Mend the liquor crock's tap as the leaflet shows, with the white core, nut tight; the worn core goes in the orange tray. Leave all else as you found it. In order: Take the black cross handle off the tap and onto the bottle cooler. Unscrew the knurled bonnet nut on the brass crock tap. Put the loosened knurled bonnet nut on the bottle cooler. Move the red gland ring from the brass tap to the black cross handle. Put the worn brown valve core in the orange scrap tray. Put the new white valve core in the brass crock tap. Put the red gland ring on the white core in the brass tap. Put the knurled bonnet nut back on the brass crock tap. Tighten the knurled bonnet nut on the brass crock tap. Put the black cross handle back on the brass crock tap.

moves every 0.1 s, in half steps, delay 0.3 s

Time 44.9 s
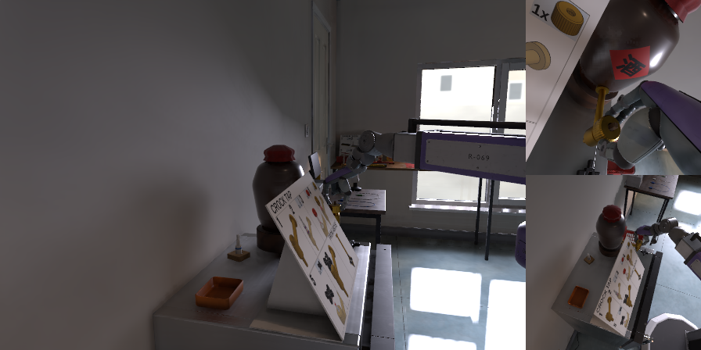C510 R553577544499600500419499558030t515523622i524569623m506568623r492528566l483530557e592527510

R501434498
R497442510500496500500
R491462533500490500500
R486508554500480500500
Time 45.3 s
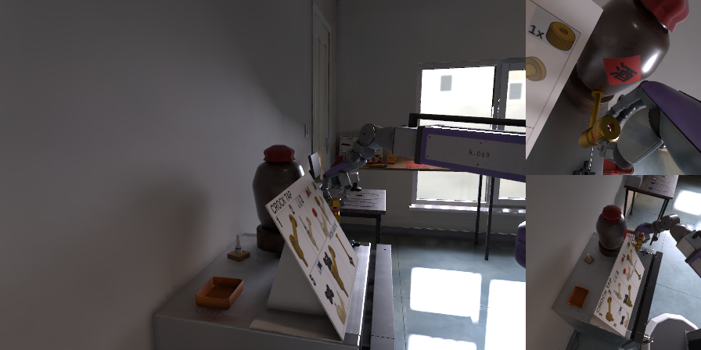C510 R553569545500600500419500558030t515523622i524569623m506568623r492529565l483531557e592521510

R487554564500470500500
R491594555500464500500
R495614538500464500500
R498620520500466500500
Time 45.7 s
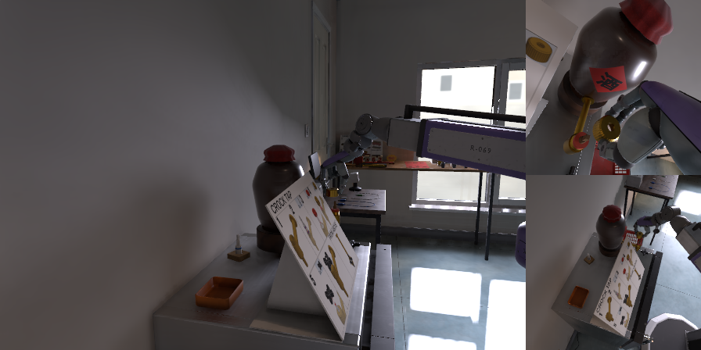C510 R551568553500600500413500549030t515523622i524569623m506568623r492529565l483531557e591520521

R500622510500468500500
R501610506502474501500
R502590501502482501500
R501558498500490500500
